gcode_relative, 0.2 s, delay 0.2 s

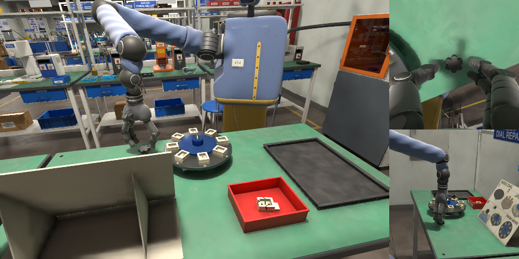R 716 -386 53, 0 0 -100, -11 -99 0, 64, tips 0 -44 176, 15 42 178, -15 42 178. Camera 1352 16 473, -86 -24 -46, -25 97 -4

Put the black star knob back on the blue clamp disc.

G91 G1 X0.0 Y0.6 Z-5.5 A0.0 B0.0 C0.0 S63.7
